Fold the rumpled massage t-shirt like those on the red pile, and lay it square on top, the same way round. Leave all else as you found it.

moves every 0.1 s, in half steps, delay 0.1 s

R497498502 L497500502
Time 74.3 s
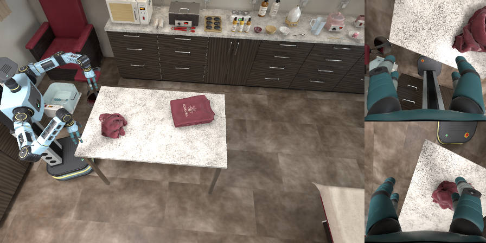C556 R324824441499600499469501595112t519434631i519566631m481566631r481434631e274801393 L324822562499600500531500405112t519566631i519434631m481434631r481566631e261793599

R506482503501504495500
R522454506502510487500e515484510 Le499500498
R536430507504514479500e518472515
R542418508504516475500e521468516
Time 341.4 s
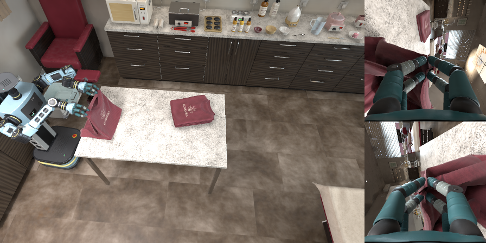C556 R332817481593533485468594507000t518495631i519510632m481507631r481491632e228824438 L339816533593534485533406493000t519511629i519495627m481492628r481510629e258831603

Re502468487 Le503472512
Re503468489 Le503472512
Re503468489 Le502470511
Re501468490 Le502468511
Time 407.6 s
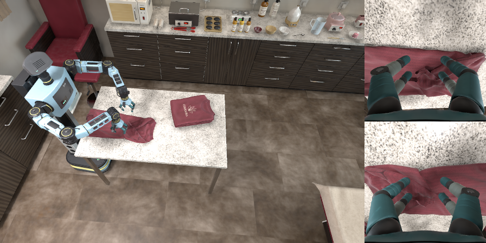C556 R386859471501600499401501516057t518463631i519537631m481537631r481464631e323799424 L395858524500600499599500484057t519537631i519464631m481463631r481537631e351806588

B549501500
B545501500
B540500501
B535500501
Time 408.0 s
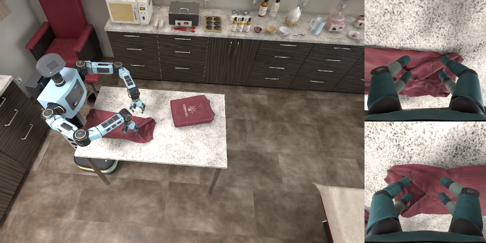C556 R407859468501600499401501516057t518463631i519537631m481537631r481464631e344799421 L416859521499600499599500484057t519537631i519464631m481463631r481537631e372806585

B530500500
B524501500
B517501500
B510500500
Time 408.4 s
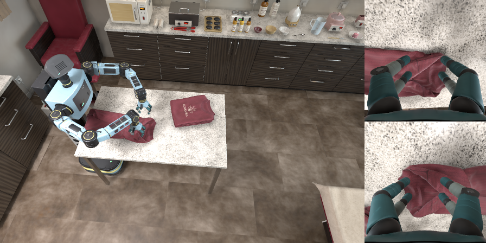C556 R420860466501600499401501516057t518463631i519537631m481537631r481464631e359799418 L428859519499600499599500485057t519537631i519464631m481463631r481537631e386806583

hold
hold
hold
hold
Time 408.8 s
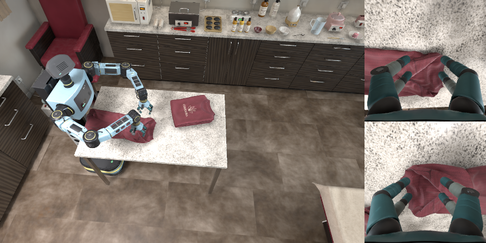C556 R420859466501600499401501516057t518463631i519537631m481537631r481464631e360799418 L429858519500600499599500485057t519537631i519464631m481463631r481537631e387806583

hold
R516520500500500504500 L514522488500500504500
R530538499500500507500 L525542476501500506500
R540552498501500509500 L534558467501502509500
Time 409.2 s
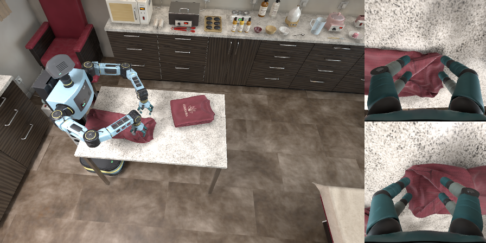C556 R421861466500600499401500516057t518463631i519537631m481537631r481464631e360799419 L430860518498600499599502485057t519537631i519463631m481463631r481537631e387806582

R543558498501502509500 L537562465501502509500
R541558499501502509500 L535560466501502509500
R537554500501502509500 L529556470501500509500
R527550498 L521550476
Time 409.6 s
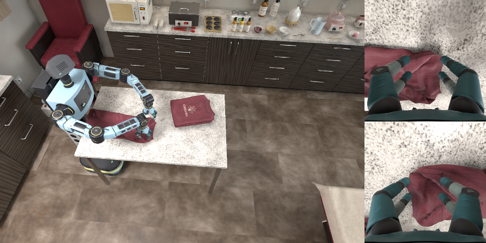C556 R429871465493600500402493517057t518463631i519537631m481537631r481464631e364803429 L436870512492600500598508484057t519537631i519463631m481463631r481537631e388809569

R518544499 L513544486
R509538499 L505538493
R503534501 L501536497
R497534499 L498532501
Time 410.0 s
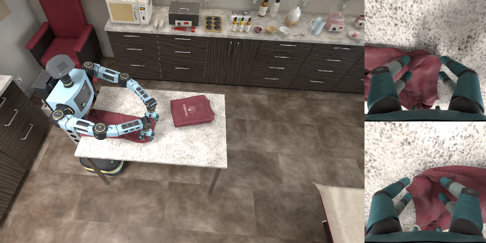C556 R432878465491600500402491517057t518463631i519537631m481537631r481464631e367807438 L439878509489599500598510484057t519537631i519463631m481463631r481537631e386811559

R496532500 L498530501
L497520502
R497510502 L497510502
hold
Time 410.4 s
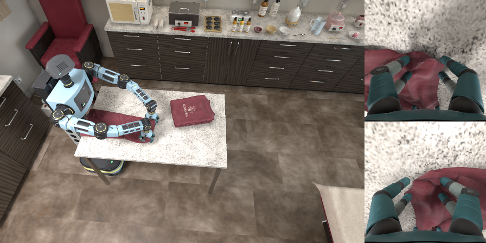C556 R432883465491600500402492517057t518463631i519537631m481537631r481464631e367810440 L439883509490599500598510484057t519537631i519463631m481463631r481537631e386813556

L497500502
hold
Li500499501
hold
R496502500 L497502502
R496504500
R496506500 L496504500
